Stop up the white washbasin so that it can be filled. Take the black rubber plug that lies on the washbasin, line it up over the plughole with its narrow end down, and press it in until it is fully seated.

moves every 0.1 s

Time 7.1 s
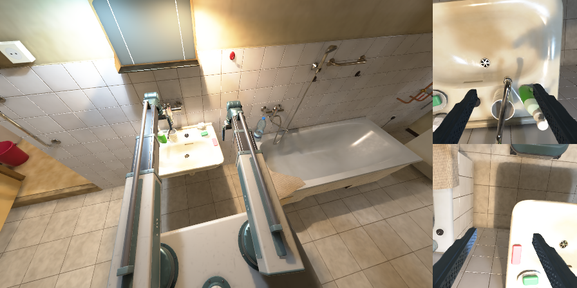C551 R523680400500600500402501478080e526617375 L414680421500600500402500479080e419617396

R500498499 L500498499500500500470
R505498499 L506498508502499500500
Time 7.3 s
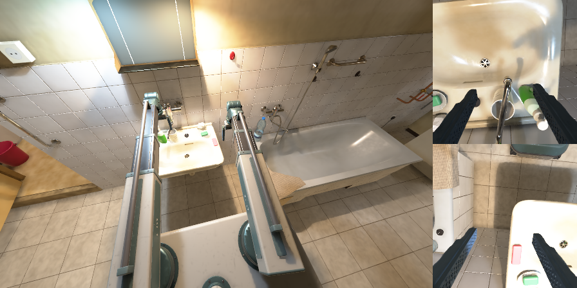C551 R524680400500600500402501478080e526617375 L414680421500600500402500479080e419617396

R513498499 L515498521505498501500
R521498500 L523497534507496502500
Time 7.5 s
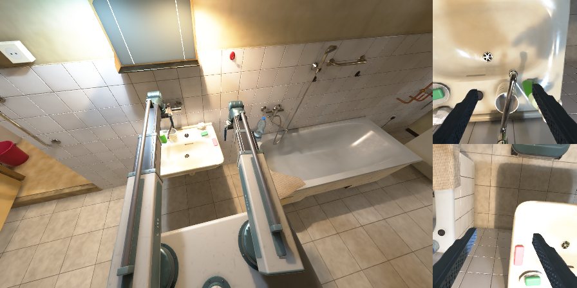C551 R527680400500600500402500478080e528617375 L418680427499600504403500477070e422617399

R526498500 L528497542509495503500
R527498500 L530496546510495503500
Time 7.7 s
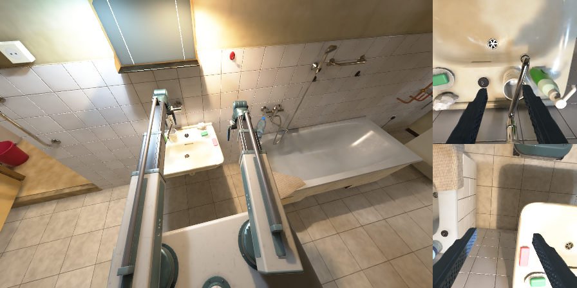C551 R533680400500600500402500478080e533617375 L425679437496599511404499473050e428617404

R528498499 L531495547510495503500
R525498499 L527495541509495502500
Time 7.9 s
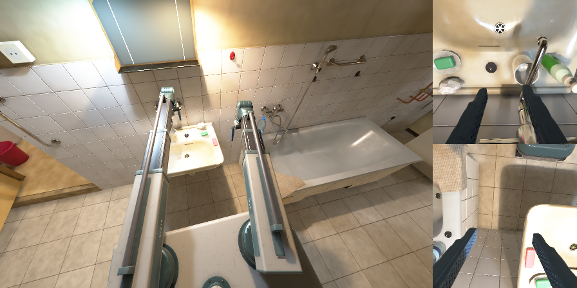C551 R539680400500600500402500478080e537617375 L432679447494598518405500470050e435617410

R519498499500500500500 L522495532507496502500
R511498499 L513496519505498501500
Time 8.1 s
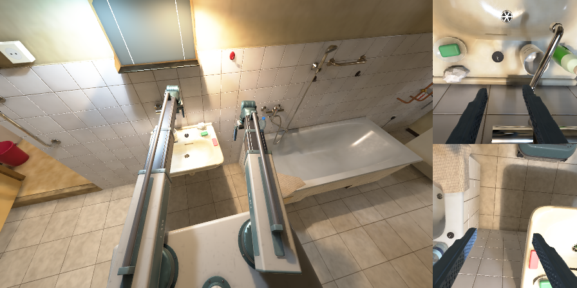C551 R542680400500600500402500478080e541617375 L436678453492597522406500467050e441617414

R504498499 L505497507
hold
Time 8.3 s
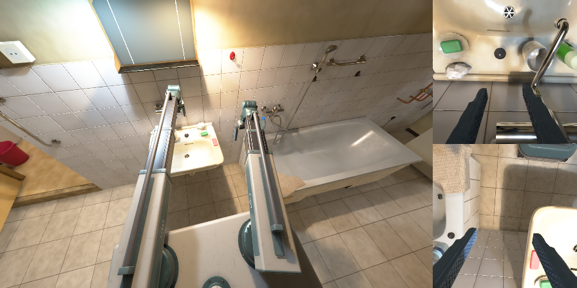C551 R543680400500600500402500478080e542617375 L436678454492597523406500467050e442617415

R500498499
hold
hold
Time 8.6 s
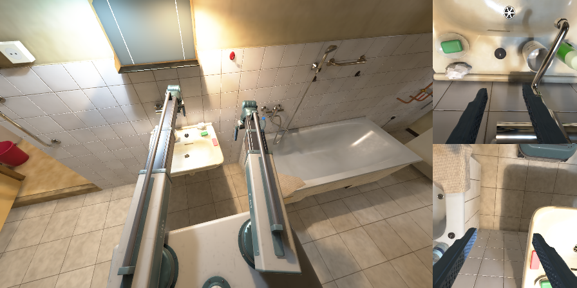C551 R543680400500600500402500478080e542617375 L436678454492597523406500467050e442617415

hold
R500501499e500503501 L500501499e500503501
R500507499e500509501 L500506499e500509501
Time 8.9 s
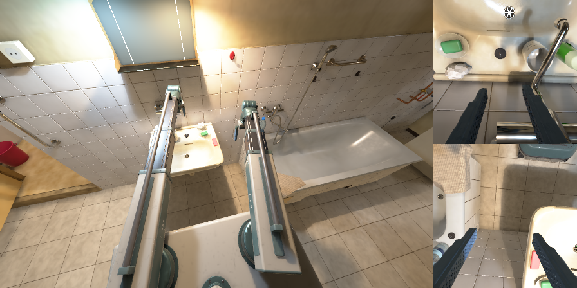C551 R543680401500600500402500478080e542617375 L436678454492597523406500467050e442617415

R500513499e500515500 L500513499e500515501
R499518499e500519500 L500518499e500519501
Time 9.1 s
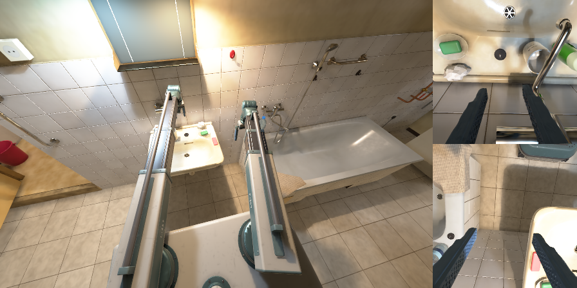C551 R543680401500600500402500478080e542617375 L436678454492597523406500467050e442617415

R499522499e500521500 L500522499e500521502
R500526499e500522500 L500526498e499522504
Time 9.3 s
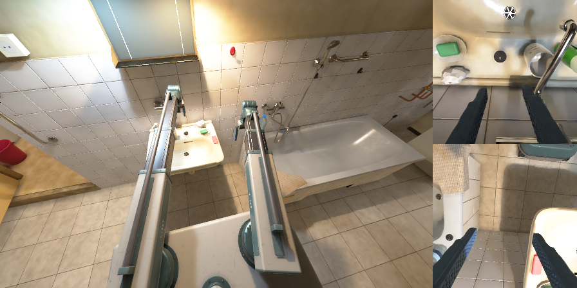C551 R543680401500600500402500478080e542617375 L436678454492597523406500467050e442617415

R500528499e501522500 L500527498e499522504
R500526499e501522500 L499526499e499522503
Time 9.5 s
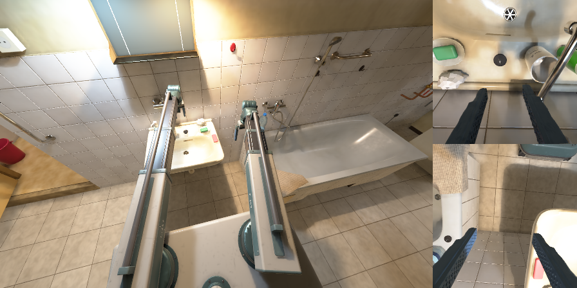C551 R543680401500600500402500478080e542617375 L436678454493597522406500467050e442617415

R500527499e500522500 L499526499e500522502
R500527499e500522500 L500526499e500522502
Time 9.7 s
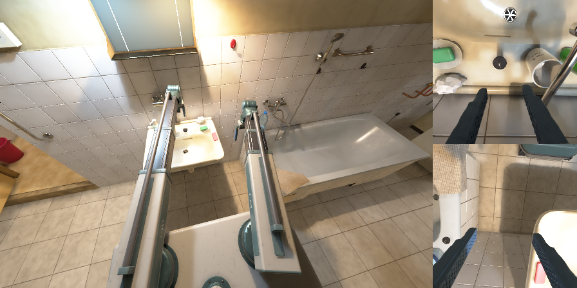C551 R543680401500600500402500478080e542617376 L436678454493597522406500467050e442617416

R500526499e500522500 L500525499e500522501
R500527499e500522500 L500526499e500522502
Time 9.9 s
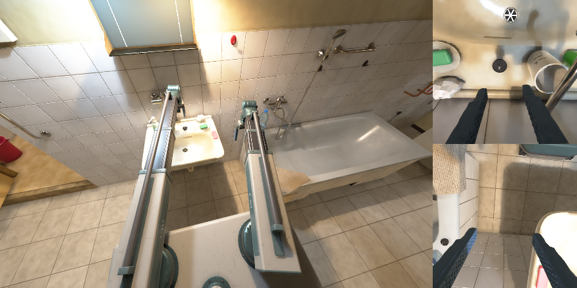C551 R543680401500600500402500478080e542617376 L436678454493597522406500467050e442617415

R499527499e500522500 L500526499e500522502
R499526499e500522500 L500525499e500522502
